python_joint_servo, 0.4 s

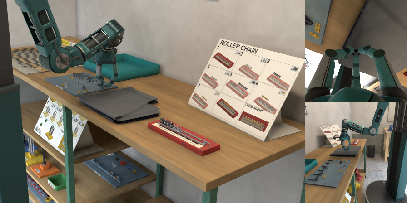R joints 18 12 102 42 -105 109, 446 -41 73, 0 1 -100, -38 -93 -1, 15, tips 0 -16 152, 13 7 152, -14 8 153. Torso joints 762. Base. Camera -835 -966 551, 83 45 -33, 49 -87 3
arm.servo_j([0.309, 0.201, 1.788, 0.734, -1.837, 1.909])
arm.gripper.move(0.015)
arm.move_thumb(0.000, -0.016, 0.152)
arm.move_index(0.013, 0.007, 0.152)
arm.move_middle(-0.014, 0.008, 0.153)
torso.move(0.762)
base.move(0.000, 0.000, 0.000)

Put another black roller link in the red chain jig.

arm.servo_j([0.594, 0.221, 1.769, 0.753, -1.930, 1.800])
arm.gripper.move(0.000)
arm.move_thumb(0.000, -0.014, 0.151)
arm.move_index(0.010, 0.007, 0.151)
arm.move_middle(-0.010, 0.004, 0.151)
